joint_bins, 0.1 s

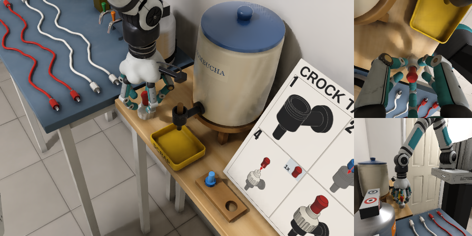R joints -24 31 116 0 34 -140, 490 195 54, 0 0 -100, -96 29 0, 45, tips 0 -32 146, 29 -10 146, 17 24 146, -18 24 145, -30 -11 146. Torso joints 670. Camera 297 -422 701, 28 61 -74, 92 -39 3

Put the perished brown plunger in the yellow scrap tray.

131 119 129 128 136 126 80 128 128 128 128 128 128 128 128 128 128 128 128 128 128 128 128
